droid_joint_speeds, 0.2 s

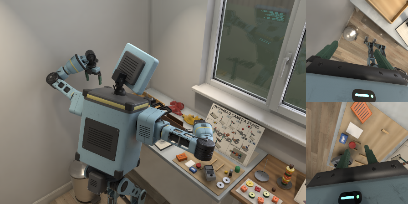R joints 101 105 -96 133 80 -77 -82, 266 -468 141, -1 -1 -100, 94 34 -1, 45. L joints 161 82 -106 119 -68 115 -139, 333 420 404, 0 1 -100, 1 -100 -1, 110. Torso joints 446. Base. Camera -996 -820 1370, 73 40 -55, 48 -88 0

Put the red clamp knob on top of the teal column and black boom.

[-0.27, 0.21, -0.31, -0.22, -0.25, 0.56, -0.54, 0.59, -0.01, 0.00, 0.00, 0.00, 0.00, -0.01, 0.00, 0.00, 0.001, 0.000, 0.000, 0.00]
